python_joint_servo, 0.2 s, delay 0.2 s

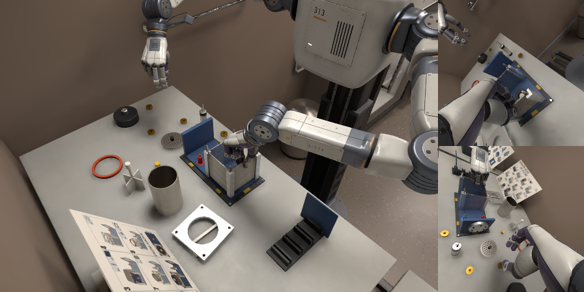R joints 8 91 -12 113 104 -51 -24, 459 -378 1098, 0 0 -100, 75 66 0, 28, tips 15 25 124, 23 69 125, 6 68 125, -10 41 66, -21 39 59. L joints 74 30 -86 103 84 -60 -30, 472 2 1006, 13 12 -98, 14 98 13, 0, tips 16 -41 124, 21 -55 123, 5 -53 121, -10 -40 66, -21 -39 59. Torso joints 808. Base. Camera 907 404 1678, -46 -53 -71, -73 68 -3
right.servo_j([0.147, 1.594, -0.212, 1.975, 1.815, -0.898, -0.420])
right.gripper.move(0.028)
right.move_thumb(0.015, 0.025, 0.124)
right.move_index(0.023, 0.069, 0.125)
right.move_middle(0.006, 0.068, 0.125)
right.move_ring(-0.010, 0.041, 0.066)
right.move_little(-0.021, 0.039, 0.059)
left.servo_j([1.284, 0.530, -1.501, 1.806, 1.458, -1.052, -0.525])
left.gripper.move(0.000)
left.move_thumb(0.016, -0.041, 0.124)
left.move_index(0.021, -0.055, 0.123)
left.move_middle(0.005, -0.053, 0.121)
left.move_ring(-0.010, -0.040, 0.066)
left.move_little(-0.021, -0.039, 0.059)
torso.move(0.808)
base.move(0.000, 0.000, 0.000)

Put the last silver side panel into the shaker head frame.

right.servo_j([0.148, 1.589, -0.209, 1.974, 1.812, -0.903, -0.419])
right.move_middle(0.006, 0.069, 0.125)
right.move_ring(-0.010, 0.040, 0.066)
left.servo_j([1.268, 0.528, -1.508, 1.798, 1.444, -1.039, -0.533])
left.move_thumb(0.016, -0.045, 0.122)
left.move_index(0.021, -0.052, 0.122)
left.move_middle(0.005, -0.051, 0.119)
